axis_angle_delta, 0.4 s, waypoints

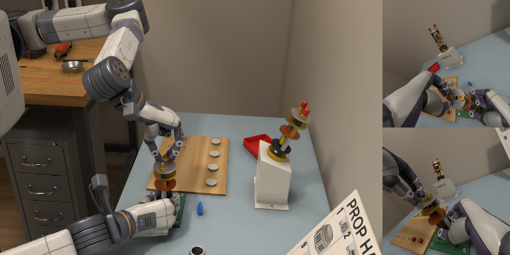R 539 -107 864, 5 93 -36, 99 -1 12, 7, tips 22 31 124, 17 63 125, 6 43 72, -10 40 64, -21 39 58. L 537 -83 966, 2 1 -100, -88 -48 -2, 14, tips 15 -32 124, 24 -61 125, 6 -62 125, -10 -43 56, -22 -42 51. Base. Camera 677 -841 1475, -9 86 -50, 99 11 1

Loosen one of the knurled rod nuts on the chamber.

right position: 0.0 0.0 -1.3; rotation: -0.69 0.71 0.11 1.4; gripper: 0.8; thumb: -0.7 -0.1 0.0; index: -0.2 0.1 0.0; middle: 0.0 0.0 0.0; ring: 0.0 0.0 0.0; little: 0.0 0.0 -0.1
left position: 0.3 0.1 -0.1; rotation: -0.01 0.01 -1.00 45.8; gripper: 1.6; thumb: 0.0 0.1 0.0; index: 0.0 -0.2 0.0; middle: 0.0 0.0 0.0; ring: 0.0 0.3 0.4; little: 0.0 0.3 0.4
base: 0.0 0.0 0.0
